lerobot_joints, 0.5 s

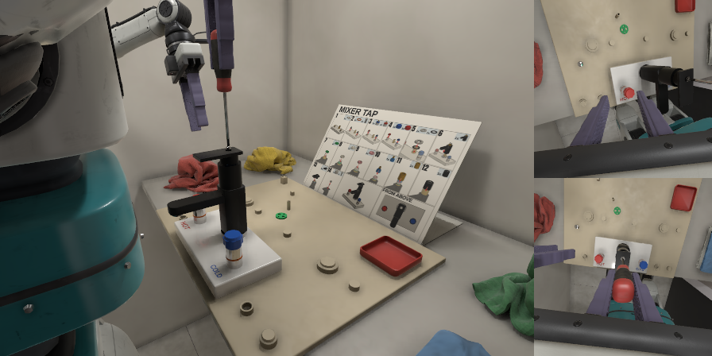R joints 125 -5 -82 76 -57 102 -93, 331 98 394, 0 0 -100, 0 -100 0, 29. L joints 91 81 -70 124 116 -92 48, 333 267 261, 0 -34 -94, 0 -94 34, 50. Torso joints 359. Base. Camera 117 -397 382, 49 79 -36, 85 -53 -2
{"right_j1.pos": 125.0, "right_j2.pos": -5.3, "right_j3.pos": -81.9, "right_j4.pos": 75.8, "right_j5.pos": -56.6, "right_j6.pos": 101.6, "right_j7.pos": -92.9, "right_grip.pos": 22, "left_j1.pos": 91.5, "left_j2.pos": 80.9, "left_j3.pos": -70.4, "left_j4.pos": 124.4, "left_j5.pos": 116.2, "left_j6.pos": -92.4, "left_j7.pos": 47.6, "left_grip.pos": 39, "t1.pos": 358.8, "forward.pos": 0.0, "left.pos": 0.0, "turn_left.pos": 0.0}

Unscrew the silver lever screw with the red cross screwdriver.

{"right_j1.pos": 124.9, "right_j2.pos": -5.8, "right_j3.pos": -81.9, "right_j4.pos": 74.4, "right_j5.pos": -56.4, "right_j6.pos": 102.2, "right_j7.pos": -93.5, "right_grip.pos": 0, "left_j1.pos": 91.4, "left_j2.pos": 80.9, "left_j3.pos": -70.5, "left_j4.pos": 124.4, "left_j5.pos": 116.2, "left_j6.pos": -92.4, "left_j7.pos": 47.6, "left_grip.pos": 39, "t1.pos": 358.9, "forward.pos": -0.2, "left.pos": 0.0, "turn_left.pos": 0.0}
